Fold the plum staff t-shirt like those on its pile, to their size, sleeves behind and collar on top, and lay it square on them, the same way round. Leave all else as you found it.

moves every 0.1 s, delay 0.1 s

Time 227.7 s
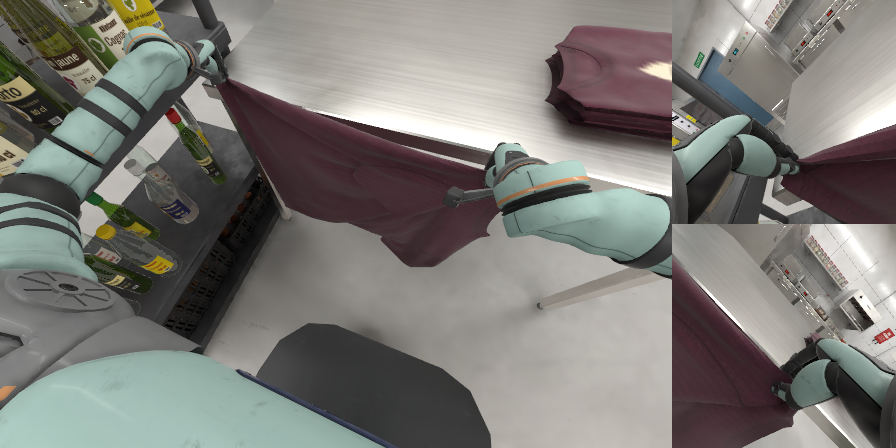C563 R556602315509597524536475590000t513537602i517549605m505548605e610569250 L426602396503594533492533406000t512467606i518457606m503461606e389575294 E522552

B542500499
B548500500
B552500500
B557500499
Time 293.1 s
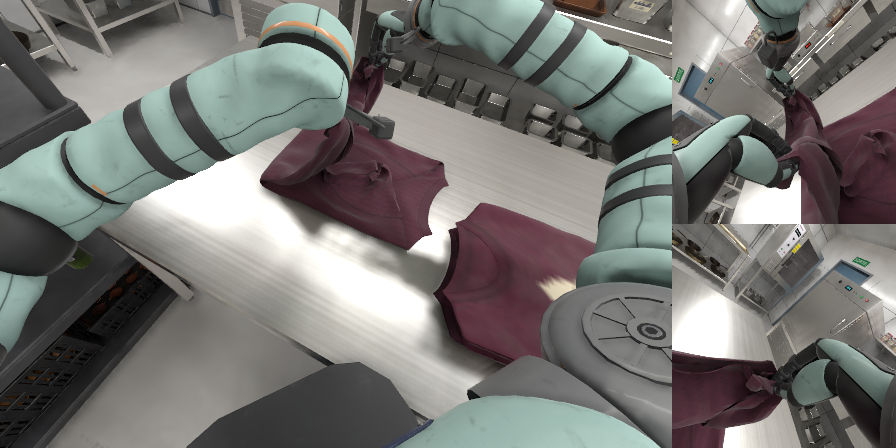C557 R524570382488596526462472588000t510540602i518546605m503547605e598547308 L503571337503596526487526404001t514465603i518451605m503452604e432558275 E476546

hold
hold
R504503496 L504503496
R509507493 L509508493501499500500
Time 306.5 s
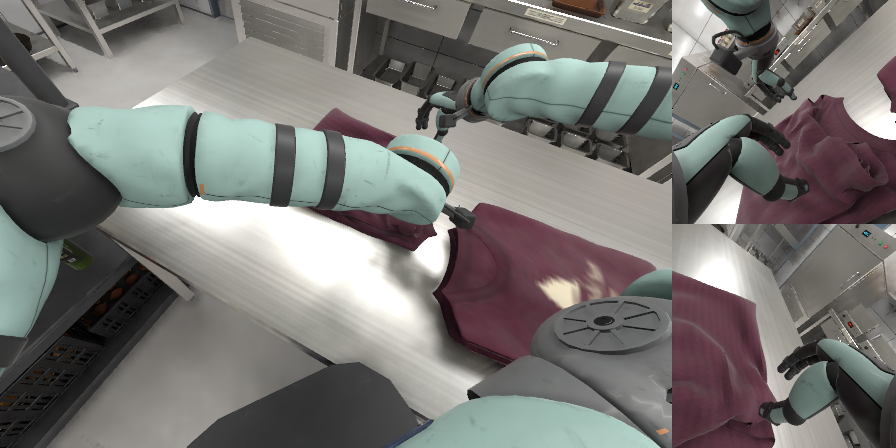C557 R551591361498600508474492596042t513512604i518566605m503567605e615533287 L532593324504598517480517404043t512488604i518433605m503433605e452540277 E476546

R472497514499491499500e486529525 L474498513496488500500
R472498513498491499500t500498500i500502500m500502500 L475498513495488499500t500501500e493497500
R473498513498491499500 L475498513495488499500i500499500m500499500
R474497513498491498500 L475497513495488500500t500502500i500498500m500499500
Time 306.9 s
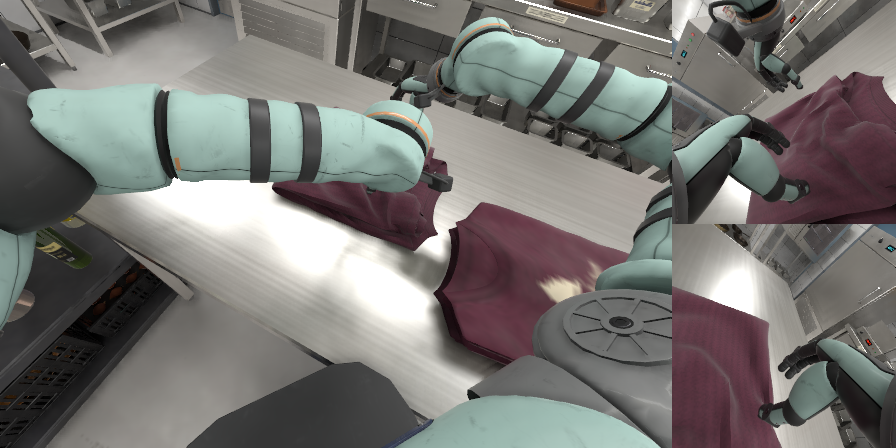C557 R539590368499600504461496592046t512510604i518568605m503569605e609546298 L521592330503599510498510401045t512490604i518432605m503431605e448538277 E476546

R473499513498491498500m500501500 L475499512495488500500m500499500
R473499514498492499500t500499500i500501500m500501500 L475500513495488499500m500499500
R474500513498492499500 L475501513495488499500m500499500
R475500513498492498500t500498500i500502500m500501500 L477501512496489499500t500501500i500499500m500499500
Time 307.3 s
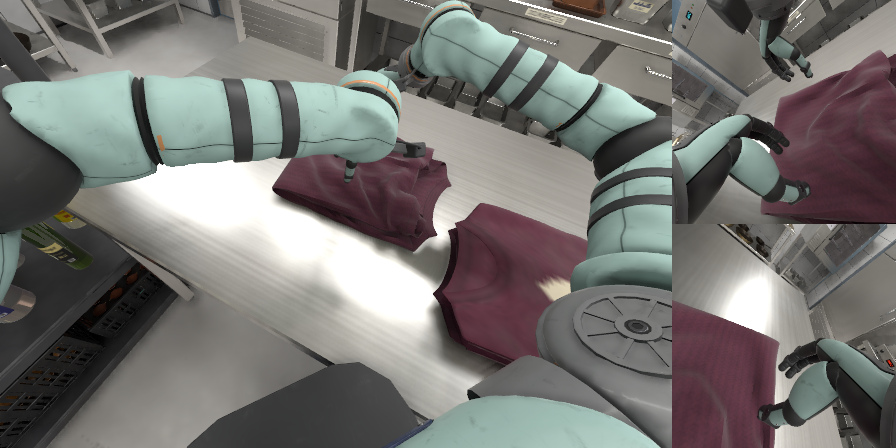C557 R527591374501600500449501586048t512509604i518569605m503570605e598553308 L510593336503600502517502401048t512491604i518430605m503430605e446538277 E476546

R476501512498492498500i500501500 L479501511496490500500m500499500
R476503511498492499500i500501500m500501500 L480501510496490500500t500501500i500499500m500499500
R477503510499493499500m500501500 L480503510496490500500m500499500
R478504509499494499500i500501500m500501500 L481504510497491499500t500501500i500499500m500499500
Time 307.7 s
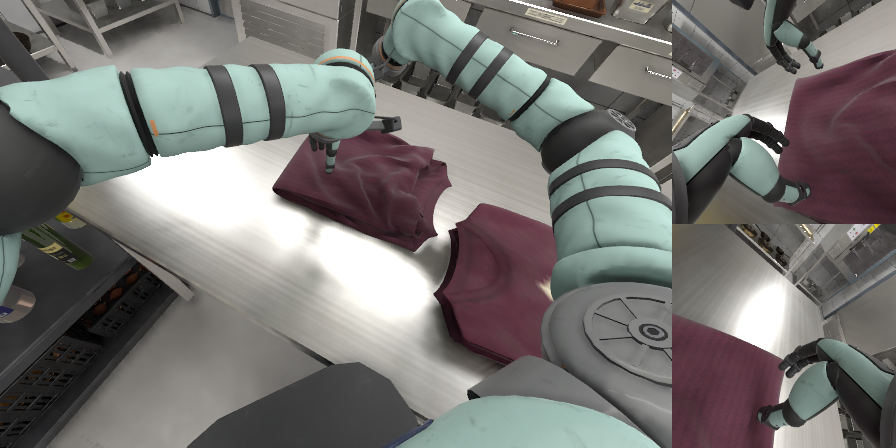C557 R517592380504600496438506578050t512508604i518571605m503571605e586557315 L501594342504600496532495405050t512492604i518429605m503429605e445539277 E476546

R480505509499494499500m500501500 L482504509497492499500m500499500
R482505508499494499500t500499500m500501500 L483504508497492500500t500501500m500499500
R484504507499495499500 L485504507498493500500
R487503506499496499500 L488503506498494500500
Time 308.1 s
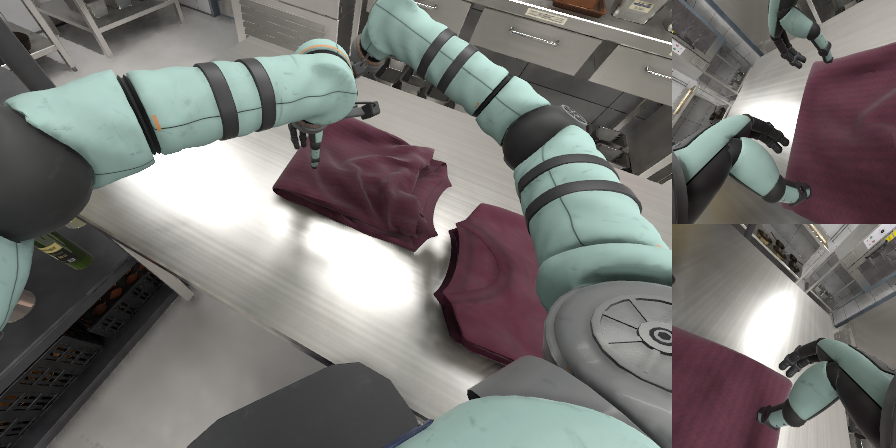C557 R508595385506600493431509572051t512507604i518571605m503572605e575560319 L494597346505599491544489411051t512493604i518429605m503428605e445541277 E476546

R492501503 L493501502
hold
L499498498
hold
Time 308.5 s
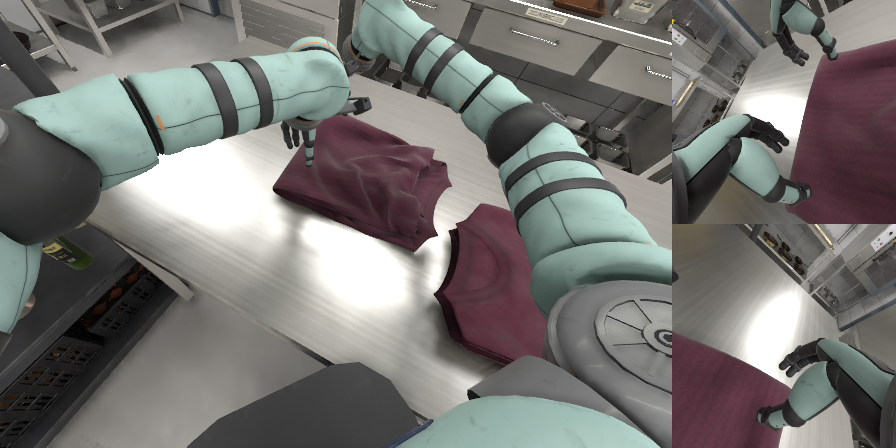C557 R506596386507599493430510570052t512507604i518571605m503572605e569560321 L491598348506599489547488413052t512493604i518429605m503428605e446543277 E476546

R499498499 L499499499
R496499501 L497500500500499500500
R492501504501500500500 L494501502500498500500
R490502506 L492502503500498500500
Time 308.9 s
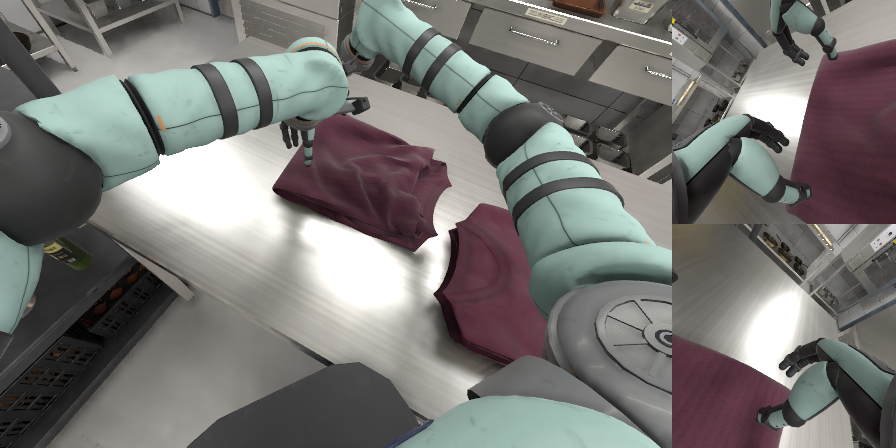C557 R505597387507599493430510570052t512507604i518571605m503572605e568560321 L490598349506599490548488413052t512493604i518429605m503428605e446543277 E476546

R489503506 L491504503500498500500
R490505505 L491505504
R492507504501499501500 L493507504501499500500
R494508503 L494508503
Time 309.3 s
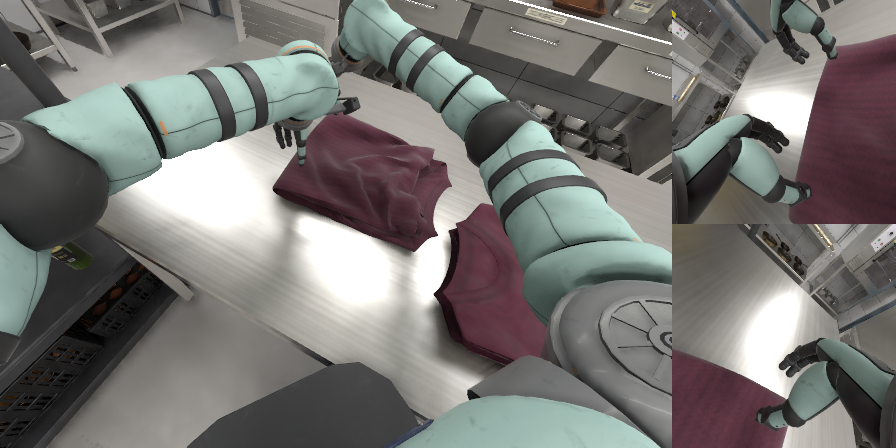C557 R500600390507600493429510570052t512507604i518571605m503572605e562561322 L487601351506599489550488415052t512493604i518429605m503428605e447545277 E476546

R495509503 L495509502
R495509501 L496510501
R497508500 L497508500
L498504499
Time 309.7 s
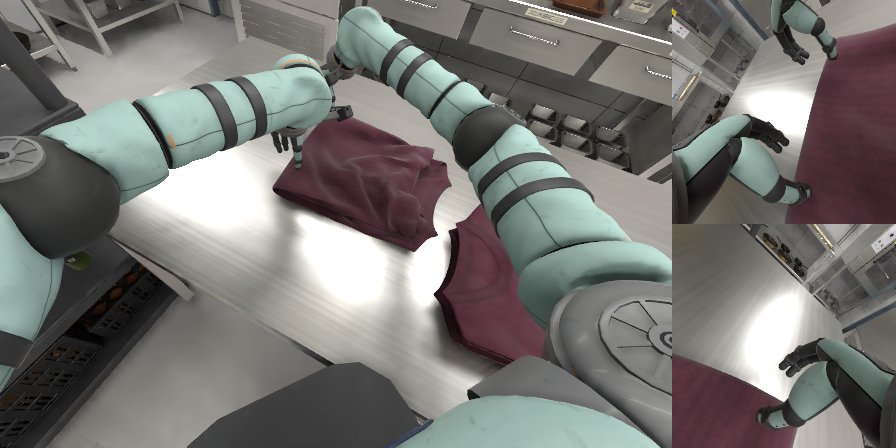C557 R498604392506600494429509570052t512507604i518571605m503572605e558563322 L485606353506599490551488415052t512493604i518429605m503428605e447548277 E476546

L499500498
R500498498
hold
hold
hold
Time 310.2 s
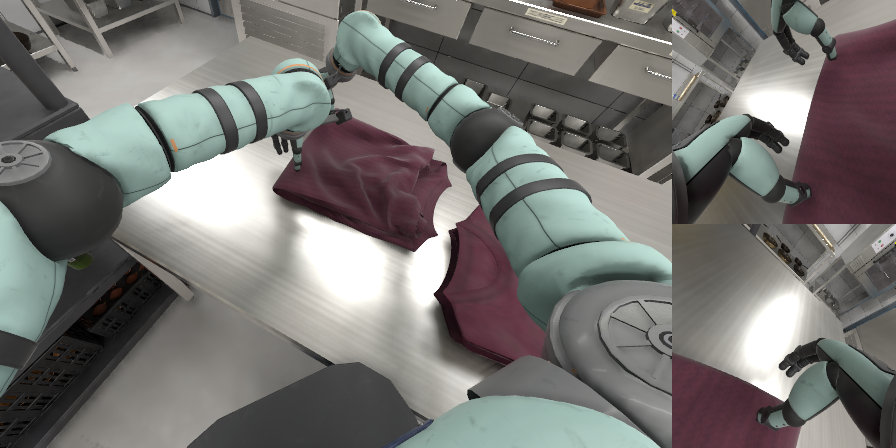C557 R498605392506600494429509570052t512507604i518571605m503572605e557564322 L485607353506599490551488415052t512493604i518429605m503428605e447549277 E476546

hold
L499498497
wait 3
R500499498 L500499498
R500501499 L500502498
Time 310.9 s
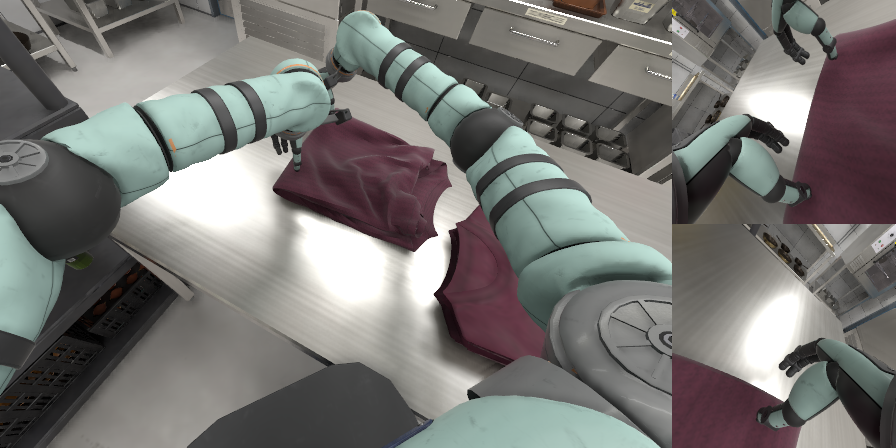C557 R498605392506600494429509570052t512507604i518571605m503572605e557564322 L485607353506599490551488415052t512493604i518429605m503428605e447549277 E476546

R500503499 L499504498
R499504499 L498503498
R499504498 L499503498
R500504498 L499504498
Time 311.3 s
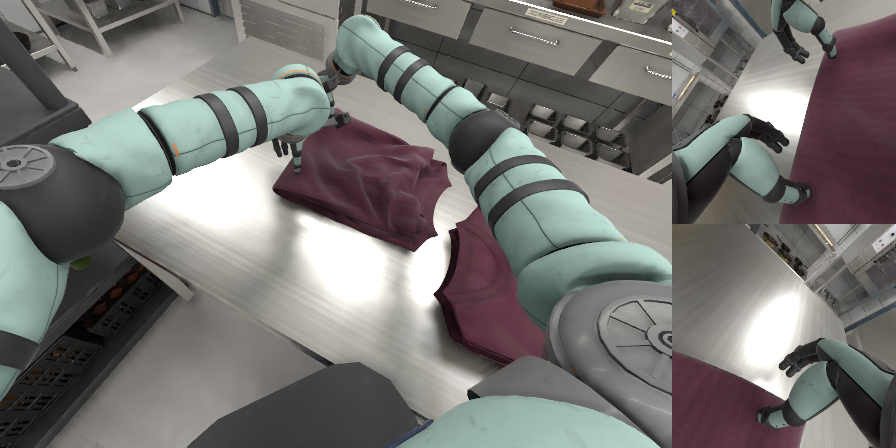C557 R498607393506600494429509570052t512507604i518571605m503572605e557565322 L485609353506599490551488415052t512493604i518429605m503428605e447550277 E476546

R501504498 L499504498
R500504498500501499500 L499504498
R500503497 L499504498
R500503497500500500500 L499503498
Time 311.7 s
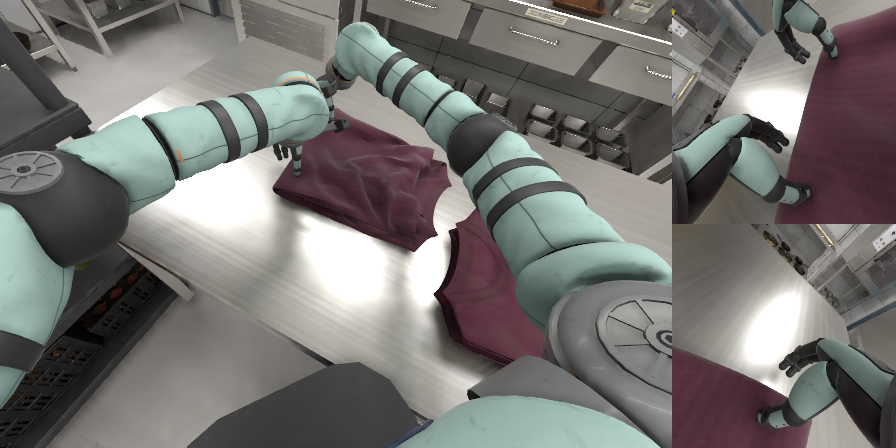C557 R498610393507600494429509570052t512507604i518571605m503572605e556566322 L485612353506599490551488415052t512493604i518429605m503428605e447552277 E476546

R499503498 L500503498
R499503498 L500504498
R500503498 L499504498t501501500
R500503498 L499504498
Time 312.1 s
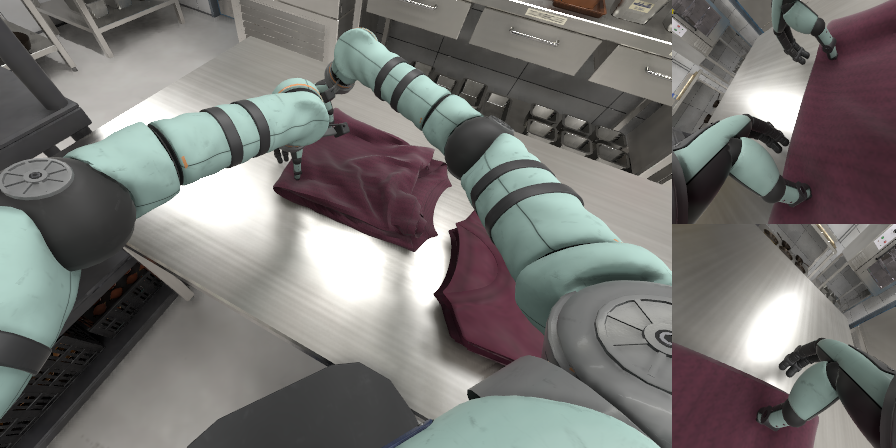C557 R498612393507600493429509570052t512507604i518571605m503572605e556567321 L485614353506599490551488415052t512493604i518429605m503428605e448553277 E476546

R499504499 L499504499
R500504499 L499504498
R500497498 L499498498
Lt501498501
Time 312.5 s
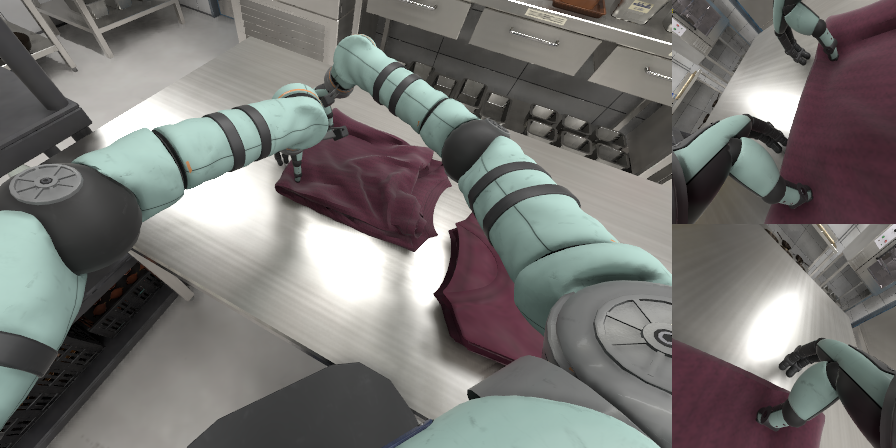C557 R498615393507600494429509570052t512507604i518571605m503572605e556568321 L485616353506599490551488415054t512495604i518428605m503428605e448554277 E476546

R500498499 L500499498500500500500
hold
hold
L499499498
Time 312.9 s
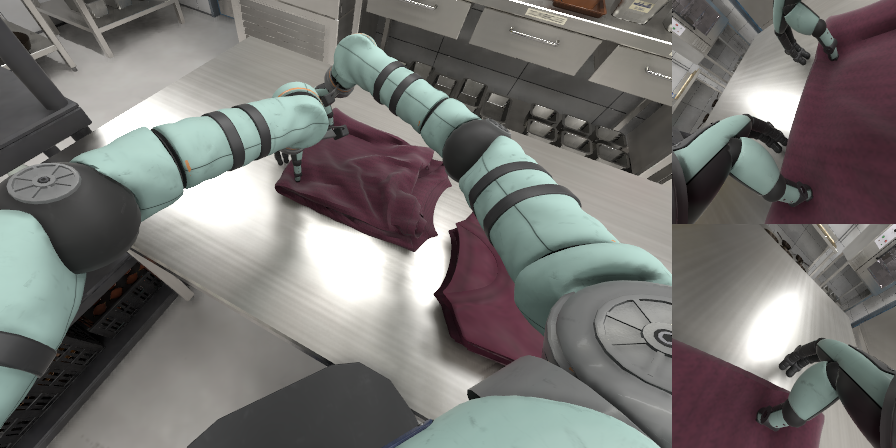C557 R498614393507600494429509570052t512507604i518572605m503572605e556568321 L485615353506599490551488415053t513494605i518428605m503428605e448554277 E476546

hold
Lt500498500
R500499498
R500500498 L500500498
R500500498
R500500498 L499499498
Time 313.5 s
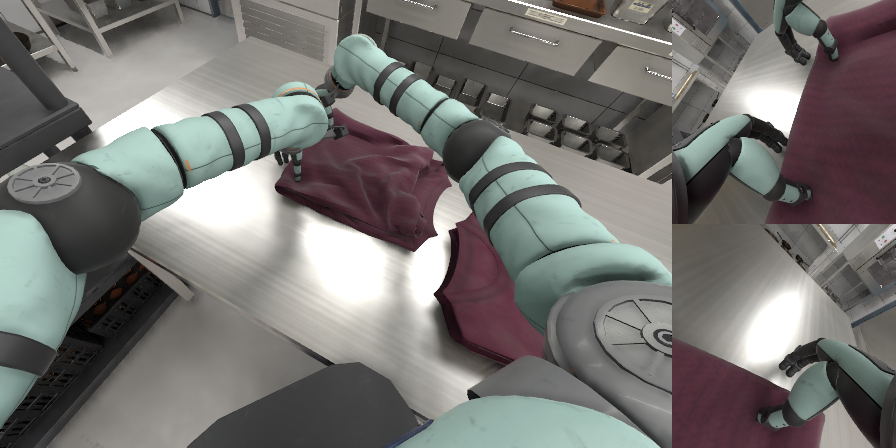C557 R498614393507600494429509570052t512507604i518572605m503572605e556568321 L485615353506599490551488415053t512494605i518428605m503428605e449554277 E476546

Rt500502500i500498500m500498500 Lt501499500i500502500m500502500
R501500498t501504500i500497500m500499500 L500500497t501500500i500501500m500501500
R502500497t501511500i500493500m500497500 Lt501495500i500504500m500502500
R502500496t501516499i499489500m500495500 L500499496t500498500m500504500
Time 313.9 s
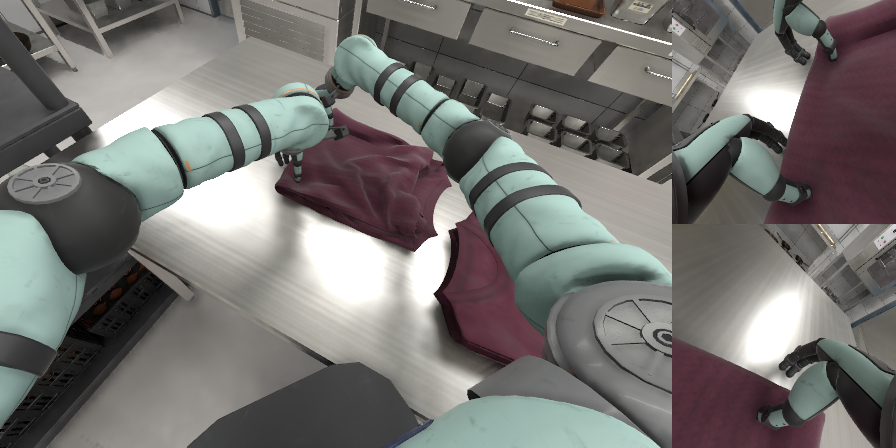C557 R498615393506600494429509570049t513509604i518570605m503571605e556568321 L485615353506599490551488415051t512493605i518429605m503429605e448554277 E476546

R502500496t501517498i499488499m500493500 L501499496t500496500i500505500m500505500
R502499497t501515497i500489498m500492499 L501499496t500496500i500505500m500505500
R501499497t501512497i500491498m500492499 L501499496t500495500i500505500m500505500
R501499497t500510498i500493499m500493499 L501499496i500505500m500505500
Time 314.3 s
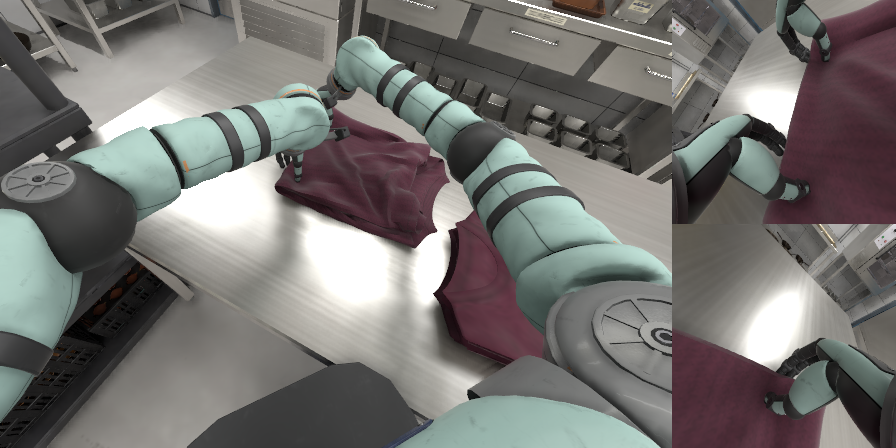C557 R499615392507600494429509570022t514525603i517557604m503563604e558568321 L485615352506599490551488415041t513489605i518435605m504434605e448554277 E476546

R501499496t500510497i500493499m500493499 L501499496t500495500i500505500m500505500
R501498496t500509498i500494499m500494500 L501500496i500505500m500505500
R502499497t500508498i500494499m500495500 L500500496t500494500i500506500m500505500
R502499497t500507498i500494499m500496500 L500499496i500506500m500505500
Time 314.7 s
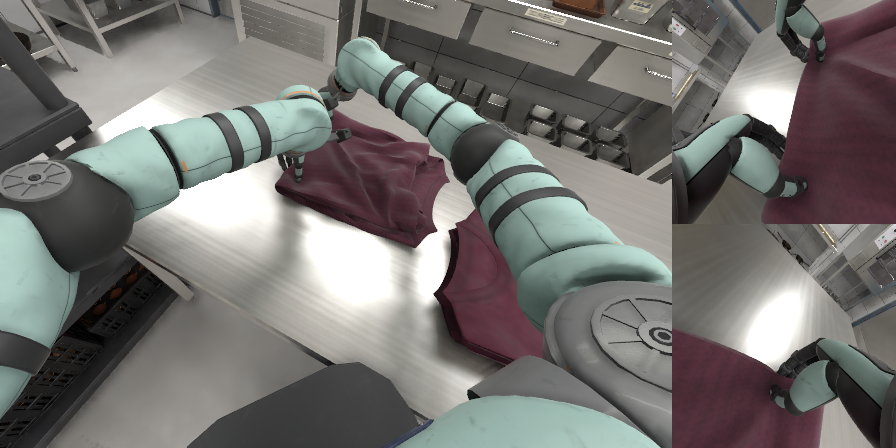C557 R500615391507600494429509570007t514533601i518551603m503555604e559569321 L486615351506599490551488415032t512485605i518440606m504441605e447554277 E476546

R502499497t500508497i500493498m500496499 L501499496t500494500i500506500m500505500
R502500497i500493498m500496499 L501500496t500494500i500506500m500505500
R502499497t501509497i499493498m500496499 L500500496t500493500i500507500m500505500
R502499497 L500499496m500505500
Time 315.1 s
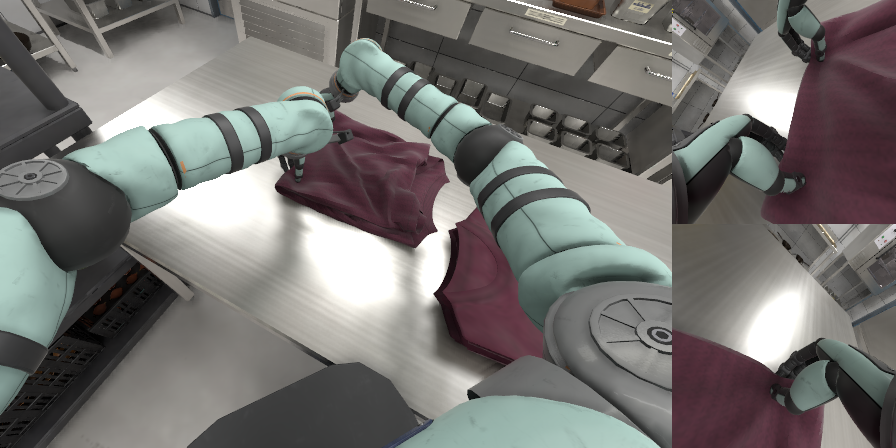C557 R501615390507600494429509570003t514534601i518549603m503552603e561569321 L487615350506599490551488415022t513480605i518445606m504446605e447553277 E476546

R501500497i499492498 L501499496t500493500i500507499m500506500
R501499497t501510497m500497500 L501500496t500493500i500509499m500506500
R502499497i500491497 L501500496t500492499i500509499m500506499
Rm501496499 Lt500491499i499509499m500506499
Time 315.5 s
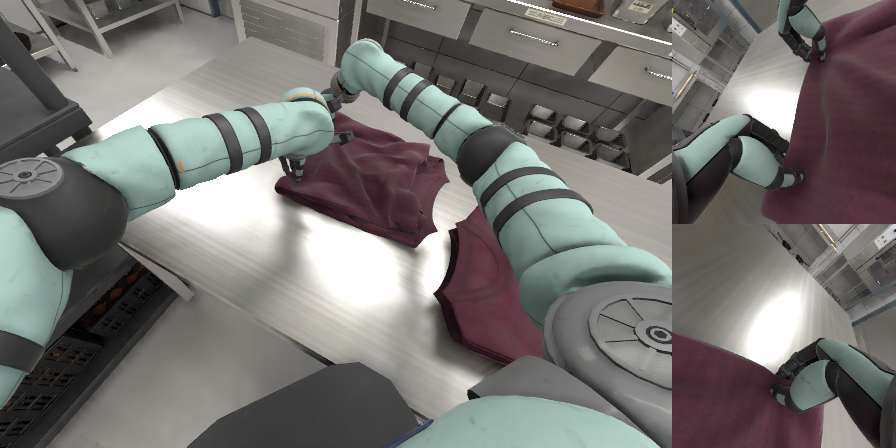C557 R501615389507600494429509570003t514534602i517549604m503551604e562569321 L487615349506599490551488415012t513476606i518450607m504452606e446553277 E476546

R501500498t501511496i500490497m501496499 Lt499496499i499505499m500507499
hold
Rm500496499 L500499498m500507499
Rt501512495i499490496m500495498 Lt500492498i500507498m500502499
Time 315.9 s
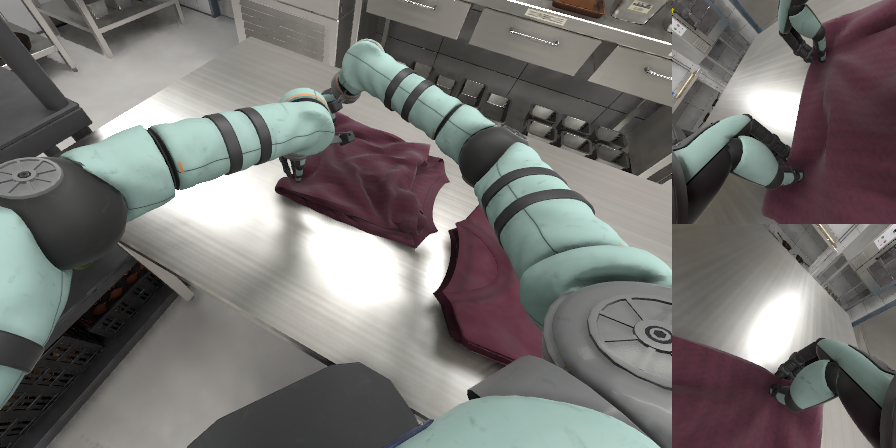C557 R502615389507600494429509570002t514534602i518549605m504550604e563569320 L487615349506599490551488415007t513475606i518455606m503457606e446553277 E476546

Rt501513495 Lt500485496i499511496m500504497
Lt501478493i499515494m501506496
Lt501476491i498517493m501507496
L499500498
Ri499489496
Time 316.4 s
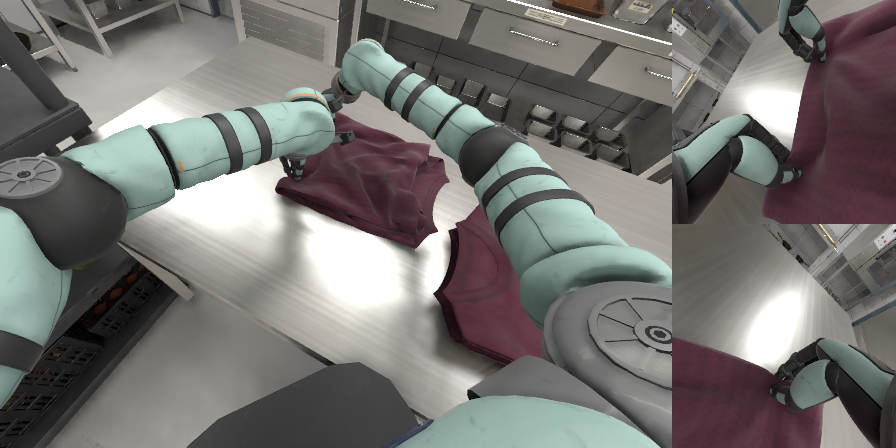C557 R502615389506600494429509570002t514534603i518549604m504549604e563569320 L487614349506599490551488415002t513472605i515458605m504458605e446553277 E476546

hold
hold
R500496499 L500497498
R500492499501500500500 L500493498501501501500
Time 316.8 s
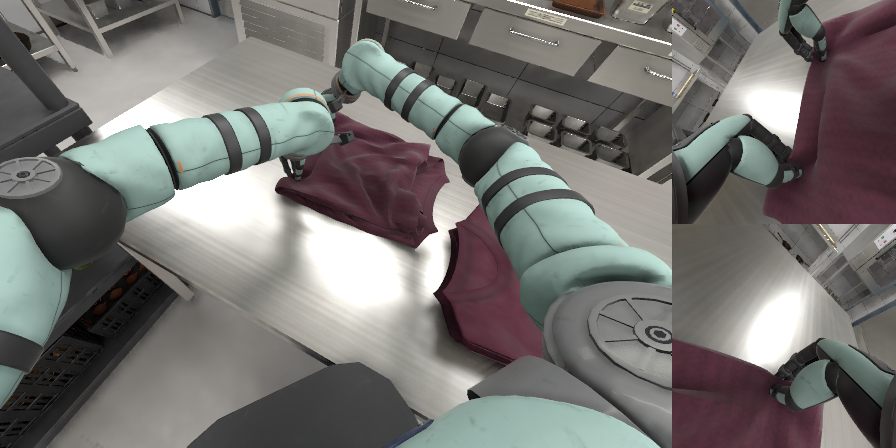C557 R502615389507600494429509570002t514534603i517548605m504549604e563569320 L487614349506599490551488415002t514472605i518458605m504458605e446553277 E476546

R500488499501500501500 L499490498
R500485498501500501500 L499488497502500501500
R500483497502500501500 L498486497502500501500
R499482497502500502500 L497485498502500501500
